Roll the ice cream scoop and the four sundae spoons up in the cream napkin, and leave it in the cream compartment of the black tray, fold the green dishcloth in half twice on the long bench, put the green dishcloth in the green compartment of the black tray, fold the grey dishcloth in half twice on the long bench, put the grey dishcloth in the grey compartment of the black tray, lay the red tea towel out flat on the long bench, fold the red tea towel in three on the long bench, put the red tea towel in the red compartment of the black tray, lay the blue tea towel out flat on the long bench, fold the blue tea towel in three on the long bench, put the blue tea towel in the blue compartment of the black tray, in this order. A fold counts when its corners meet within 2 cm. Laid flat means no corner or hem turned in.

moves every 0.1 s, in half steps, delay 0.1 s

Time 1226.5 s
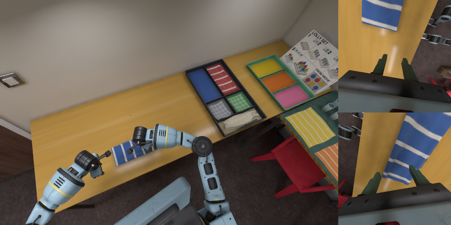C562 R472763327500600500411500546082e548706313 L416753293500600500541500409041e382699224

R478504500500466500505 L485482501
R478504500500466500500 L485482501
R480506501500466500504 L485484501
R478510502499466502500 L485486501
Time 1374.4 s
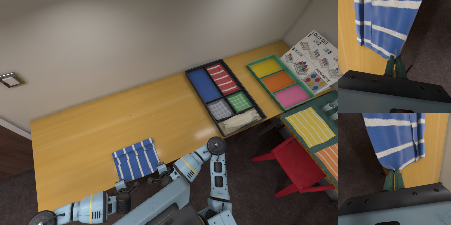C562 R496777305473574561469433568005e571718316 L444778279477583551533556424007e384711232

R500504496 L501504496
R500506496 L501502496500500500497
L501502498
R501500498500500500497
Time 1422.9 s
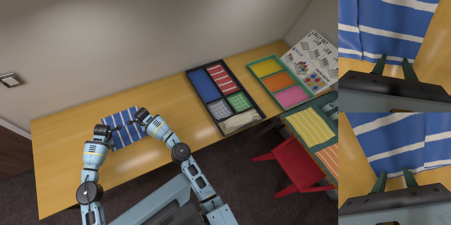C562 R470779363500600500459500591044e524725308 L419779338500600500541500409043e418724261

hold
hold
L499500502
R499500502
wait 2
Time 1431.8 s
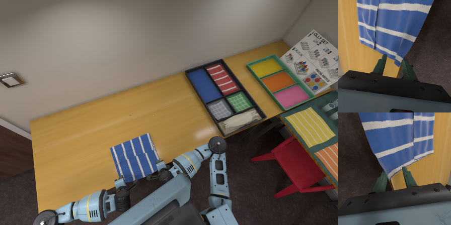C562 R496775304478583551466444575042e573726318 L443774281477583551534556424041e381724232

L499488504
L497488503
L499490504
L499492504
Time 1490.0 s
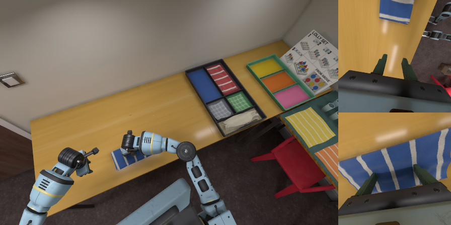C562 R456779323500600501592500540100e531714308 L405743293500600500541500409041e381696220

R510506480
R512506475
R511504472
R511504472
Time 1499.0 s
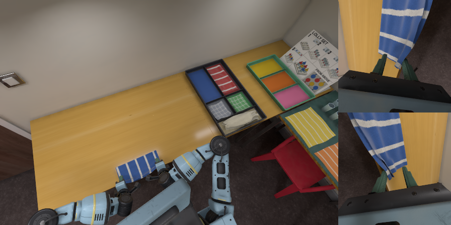C562 R494770306474577559469436570042e571707314 L443775281473576559531565430042e389701234

R499512504
R500514500e496502500
R501514498
R501510498
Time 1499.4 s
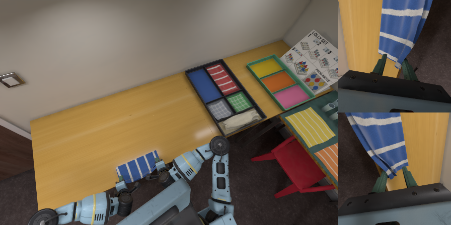C562 R494773307474577558469436570042e571709314 L443775281473576559531565430042e389701234

R501506498
hold
hold
hold
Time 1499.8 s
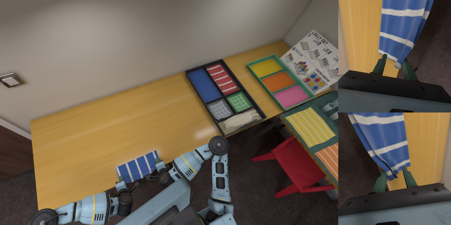C562 R494774307474577558469436570042e571709314 L443775281473576559531565430042e389701234

R501498498
R501496498
R501492496
R504488495
R504486495
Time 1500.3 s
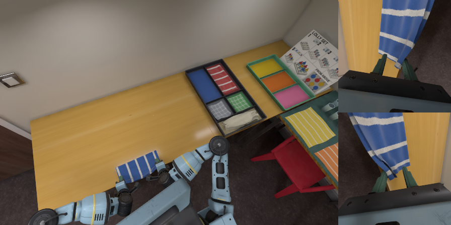C562 R494773306474577558469436570042e571709314 L443775281473576559531565430042e389701234

R503484497
R501484498
R498486499
R496488505
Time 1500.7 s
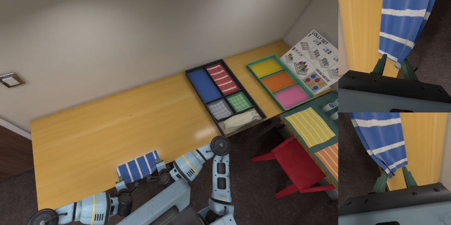C562 R495770305474577558469436570042e572707314 L443775281473576559531565430042e389701234

R494492510
R496494509
R498496506
R499498504
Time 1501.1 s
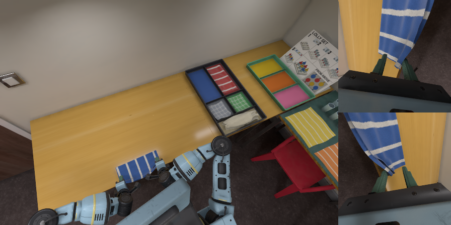C562 R494768307474577558469436570042e572706313 L443775281473576559531565430042e389701234

hold
hold
hold
R499500502502500501500
R500502504
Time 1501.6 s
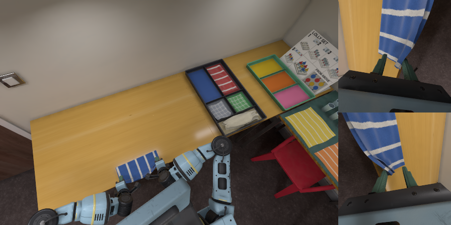C562 R494768307474577559469436570042e572706313 L443775281473576559531565430042e389701234

R500504506502500501500
R498508506502500501500
R498510506
R499512504
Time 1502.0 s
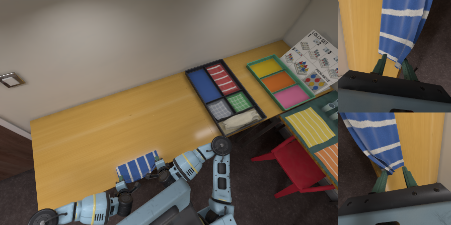C562 R493769309473576560469435569042e572707313 L443775281473576559531565430042e389701234

R500512500497500497500
R501512496493500497500
R501512496491500496500
R501514496491500496500
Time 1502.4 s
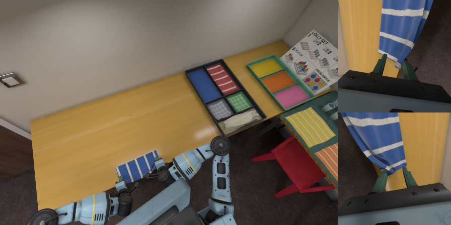C562 R493772309475578557468438571042e572708314 L443775281473576559531565430042e389701234

R502514494489500496500
R505512493489500496500
R504510495491500495500
R501508496493500495500
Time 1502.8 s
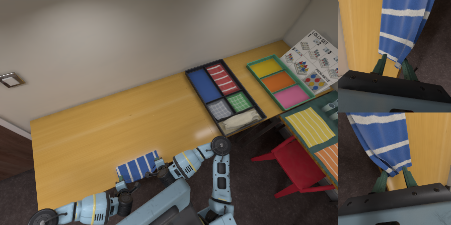C562 R494774307477583551466444576042e573709314 L443775281473576559531565430042e389701234

Re498490499
R501500498
hold
hold
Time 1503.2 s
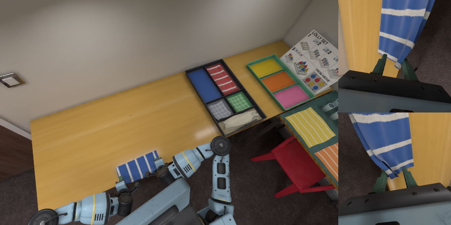C562 R494775307479585549465447577042e572708314 L443775281473576559531565430042e389702234

hold
R500500500499500502504
R501500498499500502513
R502500494502500501500
R503500493504500501509
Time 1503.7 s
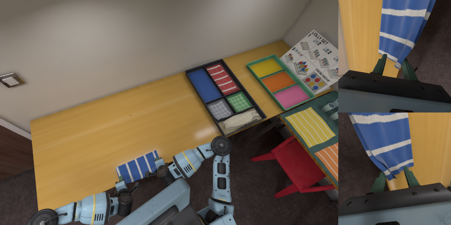C562 R494775307478584549466446577055e573708314 L443775281473576559531565430042e389702234

R504502491
R504502491502500501504
hold
R501500496
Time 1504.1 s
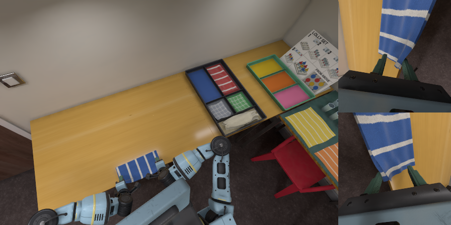C562 R495775305477583550466445576068e572709314 L443775281473576559531565430042e389702234

hold
hold
hold
R499504497504500501500
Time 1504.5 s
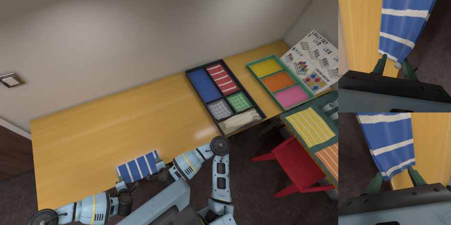C562 R495775304477583551466444576068e572709314 L443775281473576559531565430042e389702234

R500508496507500503504
R501514496509500504500
R501518496513500505497
R501516496514500508500
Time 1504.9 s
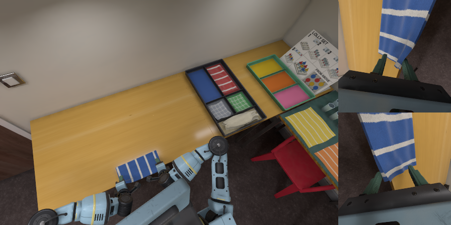C562 R495777304475580555468439573072e570710314 L443775281473576559531565430042e389702234

R500510500516500508494
R499510504519500507500
R497508507517500507500
R496504511511500504500
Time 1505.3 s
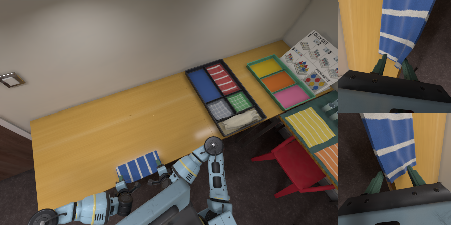C562 R495780304471570565471429564066e567715315 L443775281473576559531565430042e389702234

R496500511507500503495
R496496505
R498494499502500501495
R501492496
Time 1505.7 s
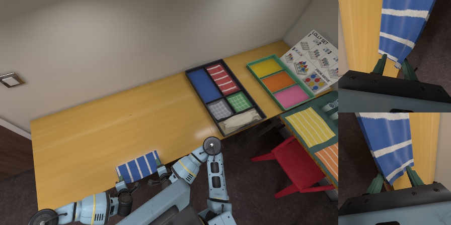C562 R494780306470567568473425561056e566716315 L443775281473576559531565430042e389702234

R504490495500500500494
R504486495
R504484495500500500493e503484499
R501486498
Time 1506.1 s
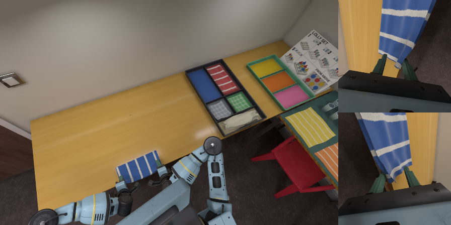C562 R495777305469566568473425561044e566715315 L443775281473576559531565430042e389702234

R500486500
R499488502
R499492502
R500496500
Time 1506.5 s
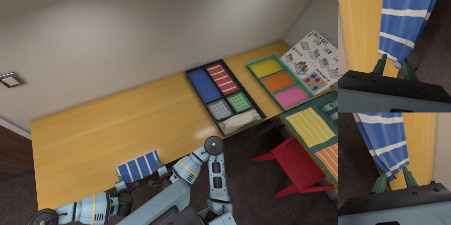C562 R495774305469567568473425561044e567712315 L443775281473576559531565430042e389701234

R500498500500500500503
R500500500
R500500500500500500495
hold
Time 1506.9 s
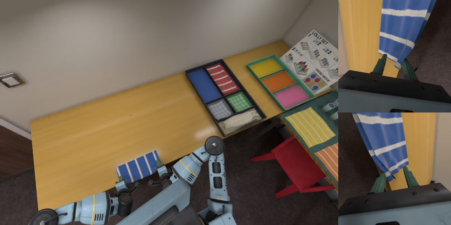C562 R495774304469567568473425561047e567712315 L443775281473576559531565430042e389701234

hold
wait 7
R501502498498500499495 L501502498500500500494
R501504496496500499492 L501504496
R501504498496500499495 L501504496500500500495
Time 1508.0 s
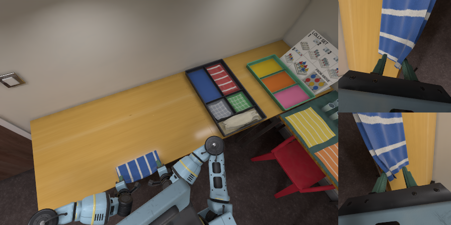C562 R495774304470567568472426561037e567712315 L443775281473576559531565430036e389702234

R501506498496500499493 L501504496500502500492
R501506496494500498500 L502504494500502500495
R501504496494500498494 L500504496500500500493
R503502497496500499500 L500504496
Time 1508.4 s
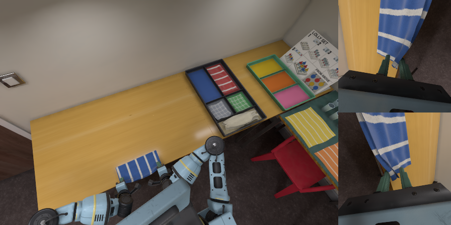C562 R495775304471570565472428564027e567712315 L444776280474576559531565430026e389702234

R504504495496500499495 L502504494499500502494
R502506494496500499500 L502504494
R501506496496500499495 L503504497500500500495
R501504496496500499500 L501506496e503498503
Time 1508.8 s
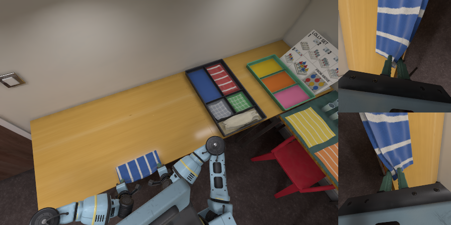C562 R496776303471572563471430566016e568712315 L444777279473576559530565430015e389703235

R501502496496500499497 L501504496500500500497
R501502496 L503502499
R501504496498500499497 L503504499500500500497
R501504496 L501502496
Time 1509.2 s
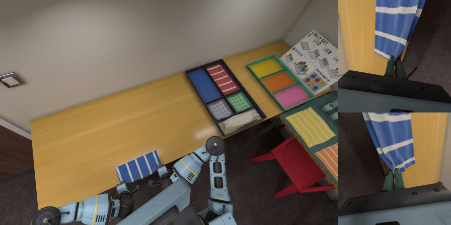C562 R496777302472574562470432567005e568712315 L444778278473576559531565430005e390703235

R500504496 L502502494
hold
hold
hold
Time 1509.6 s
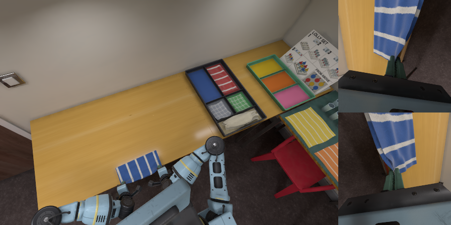C562 R496778301472574561470433568003e568713315 L445778278473576559531565430003e390703236

R500494504495500496500 L497492503496500499500
R500484506491500495500 L496482505493500497500
R496474509487500495500 L496472509490500494500
R495470513483500493500 L496468511486500492500
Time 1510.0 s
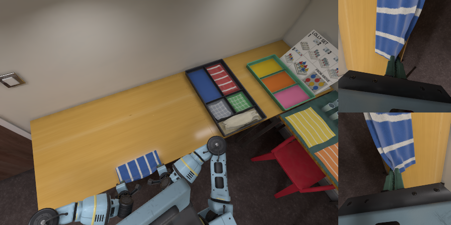C562 R496775302474577558468437570003e569711314 L444775278475579556532562428003e389701234

R494468515482500491500 L492466514483500493500
R495466513482500491500e516468491 L492466514485500494500
R494464515483500493500e516470491 L492464516486500492500e495474479
R493464517483500493500e514476492 L493464517486500492500
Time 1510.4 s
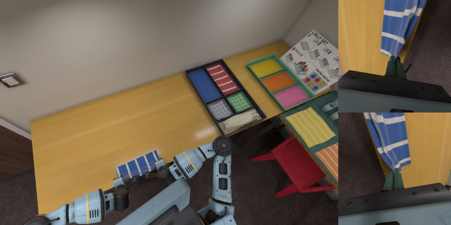C562 R495768305479586547465448578003e573705313 L443768281479586547535551422003e387697229

R493464519485500494500 L492464521486500492500
R493466519485500494500 L492470521485500494500
R493462519485500494500 L492466521485500494500
R493464517486500492500 L495468519485500494500
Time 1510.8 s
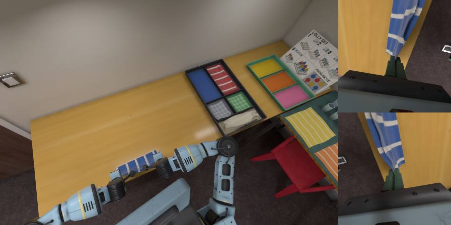C562 R493760309483591537463459583003e576701312 L441760286483591537537541417003e386693226

R491466518486500492500 L493466519486500492500
R489468517485500494500 L493466517485500494500
R491466518487500495500 L493464519487500495500
R491466518490500494500 L493464519487500495500
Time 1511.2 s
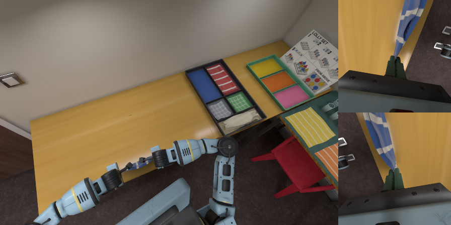C562 R491753313488596527461471587003e574698311 L440753290488596527539530413003e387691226

R491464518490500494500 L492464516489500496500e509486504
R489462517489500496500 L492464516491500496500e511486504
R493462519491500496500 L491464518491500496500e510490506
R495462519491500496500 L491464518489500496500e512492509
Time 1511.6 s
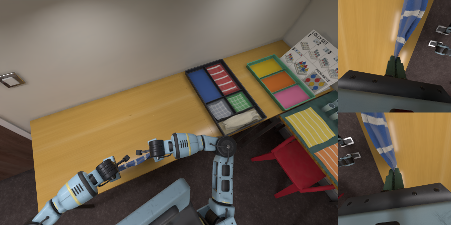C562 R489745317491598519460480589003e571696311 L438745293491598519540521411003e389689227

R493460519491500496500 L492464516489500496500
R491462518491500495500 L492466516491500496500
R493464519491500495500 L491466518491500496500
R493466519491500496500 L493466519491500495500
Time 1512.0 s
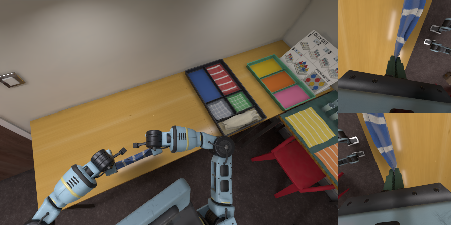C562 R488736321495599512459487590003e568693310 L436737297494599512540513409003e392687229

R495474518491500496500 L496474516493500497500
R496482511 L496482509494500498500
R498492506498500499500
hold
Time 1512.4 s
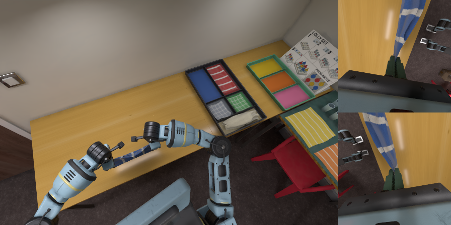C562 R487731324497600507459493591003e563692309 L435732300497600507540507409003e395686232

hold
R500500500
hold
hold
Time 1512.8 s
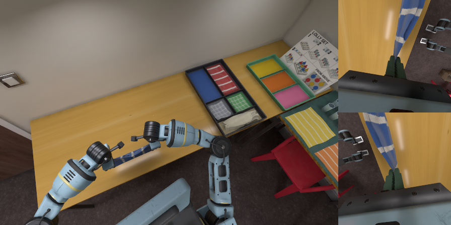C562 R487731324497600506459493591003e563692309 L435732300497600507540508409003e395686232

hold
B501498500
L500500500498500499500 B503495500
L499500502 B504492501
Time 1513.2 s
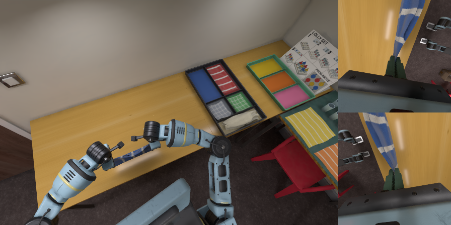C562 R487731324497600507459493591003e563692310 L435732300497600507540508409003e395686232

B506488501
B507484501
B509481501
B510479502
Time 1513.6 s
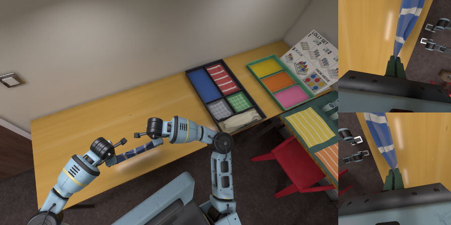C562 R491731329497600507459493591003e567692314 L439732305497600506541507409003e398686236

B511476502
R500500500 B513473502
B514470502
B515468503
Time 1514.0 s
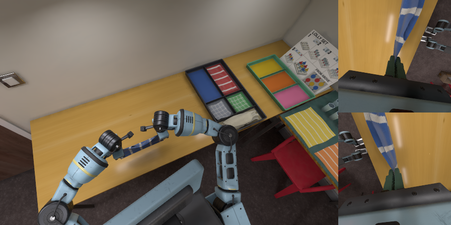C562 R498731338497600507458493591003e573692323 L446732314497600506541507409003e406686244

B516467503
B516465502
B517464502
B518463503
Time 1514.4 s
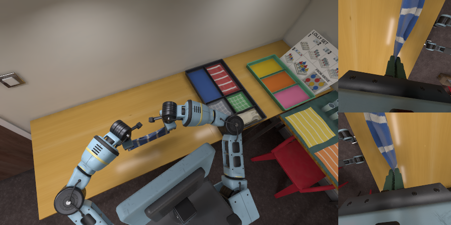C562 R507731351497600506458493590003e583692336 L456732326497600506542507409003e416686256

B518462503
B518461503
B518461503
B518461503
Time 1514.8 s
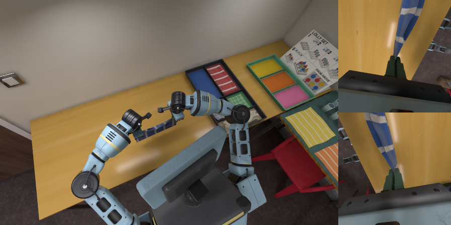C562 R518731365496600506457493590003e593692350 L466732339497600506543507410003e427686269

L500500500 B518462503
B518463503
B517464503
B516465503
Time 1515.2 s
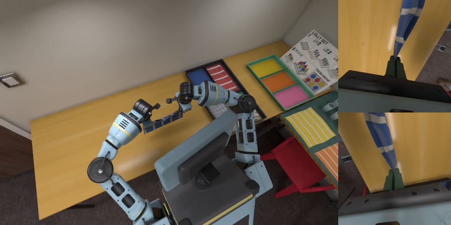C562 R528731379496600506456493589003e604692365 L477732353497600506543507410003e438686282

B515467502
B514470502
B514472502
B513474502
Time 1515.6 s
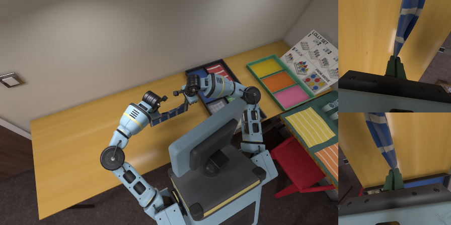C562 R537731391496600506455493589003e613692378 L486732364497600506544507410003e448686294

B511477502
B509480502
B508483501
B506486501
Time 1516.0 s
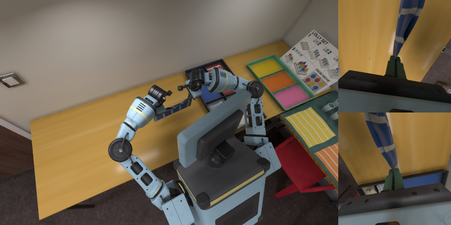C562 R542731399496600506455493589003e619692387 L492732373497600506545507411003e454686302

B505489501
B503493501
B502497500
B501498500
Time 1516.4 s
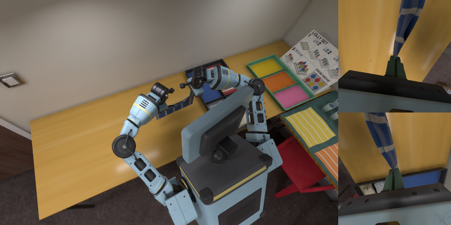C562 R545731403496600506455493589003e622692392 L494732376497600506545507411003e458686306

B500497500
B500493501
B501489502
B502486503
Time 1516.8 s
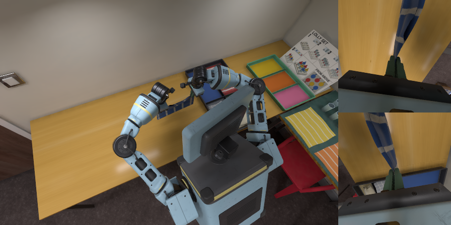C562 R546731403496600506454493589003e623692392 L496732377497600506545507411003e459686307

B503483503
B503480503
B503478504
B503475504
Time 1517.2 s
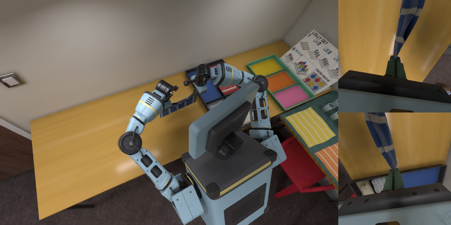C562 R551731408496600506454493588003e628692397 L501732381497600506546507411003e465686310

B504472505
B504470505
B505468506
B505466506
